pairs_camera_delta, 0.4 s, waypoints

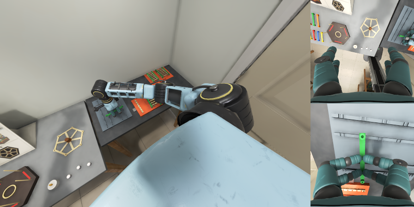R -260 53 679, 0 55 83, -63 -65 43, 0, tips 19 -8 109, 19 9 109, -19 8 109, -19 -8 109. L -520 74 252, 0 55 83, 69 -61 40, 112, tips 19 66 131, 19 -66 131, -19 -66 131, -19 66 131. Base. Head -47 57. Camera 1432, 0 -55 -84

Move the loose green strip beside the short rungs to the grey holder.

R: position x=-14 y=+18 z=+9 rotation rx=+0.0 ry=+2.9 rz=+5.2 grip=+1 thumb thumb_x=+0 thumb_y=+3 thumb_z=-2 index index_x=+0 index_y=-5 index_z=-3 middle middle_x=+0 middle_y=-5 middle_z=-4 ring ring_x=+0 ring_y=+5 ring_z=-3 | L: position x=+0 y=+0 z=+0 | base forward=+0 left=+0 turn_left=+0.0 | head pan=+0.1 tilt=+0.0
